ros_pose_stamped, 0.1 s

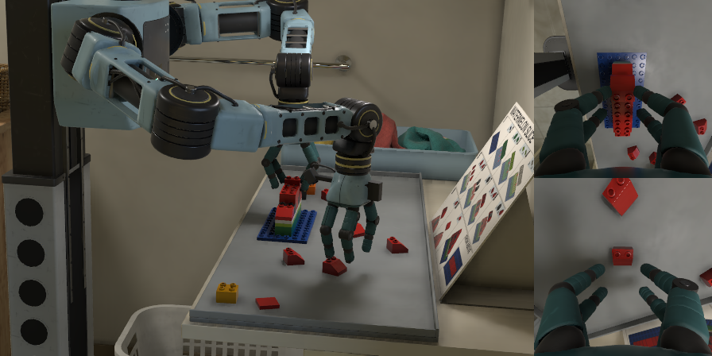R 511 -236 58, 0 0 -100, 42 91 0, 45, tips 19 -31 131, 19 31 131, -19 31 131, -19 -31 131. L 384 36 97, 2 2 -100, 100 -3 2, 24, tips 19 20 131, 19 -21 130, -19 -31 132, -19 28 133. Base. Camera 552 -1675 559, -12 96 -26, 99 13 3
right_pose: {position: {x: 0.5115, y: -0.2356, z: 0.0582}, orientation: {x: -0.216, y: -0.976, z: 0.001, w: 0.000}}
right_gripper: {position: 0.0455}
right_thumb: {thumb_x: 0.0188, thumb_y: -0.0310, thumb_z: 0.1311}
right_index: {index_x: 0.0186, index_y: 0.0307, index_z: 0.1313}
right_middle: {middle_x: -0.0186, middle_y: 0.0313, middle_z: 0.1312}
right_ring: {ring_x: -0.0186, ring_y: -0.0307, ring_z: 0.1312}
left_pose: {position: {x: 0.3843, y: 0.0362, z: 0.0971}, orientation: {x: 0.718, y: 0.696, z: 0.012, w: 0.001}}
left_gripper: {position: 0.0245}
left_thumb: {thumb_x: 0.0191, thumb_y: 0.0196, thumb_z: 0.1305}
left_index: {index_x: 0.0186, index_y: -0.0210, index_z: 0.1303}
left_middle: {middle_x: -0.0186, middle_y: -0.0312, middle_z: 0.1321}
left_ring: {ring_x: -0.0186, ring_y: 0.0281, ring_z: 0.1327}
base: {forward: 0.0000, left: 0.0000, turn_left: 0.000}

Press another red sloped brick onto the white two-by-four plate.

right_pose: {position: {x: 0.5114, y: -0.2358, z: 0.0581}, orientation: {x: -0.216, y: -0.976, z: 0.001, w: 0.000}}
right_gripper: {position: 0.0458}
right_thumb: {thumb_x: 0.0188, thumb_y: -0.0308, thumb_z: 0.1314}
right_index: {index_x: 0.0186, index_y: 0.0310, index_z: 0.1314}
right_middle: {middle_x: -0.0186, middle_y: 0.0312, middle_z: 0.1316}
right_ring: {ring_x: -0.0186, ring_y: -0.0310, ring_z: 0.1313}
left_pose: {position: {x: 0.3843, y: 0.0340, z: 0.0921}, orientation: {x: 0.717, y: 0.697, z: 0.015, w: -0.001}}
left_gripper: {position: 0.0099}
left_thumb: {thumb_x: 0.0190, thumb_y: -0.0045, thumb_z: 0.1193}
left_index: {index_x: 0.0186, index_y: 0.0189, index_z: 0.1064}
left_middle: {middle_x: -0.0186, middle_y: -0.0313, middle_z: 0.1320}
left_ring: {ring_x: -0.0186, ring_y: 0.0285, ring_z: 0.1327}
base: {forward: -0.0001, left: 0.0000, turn_left: 0.000}
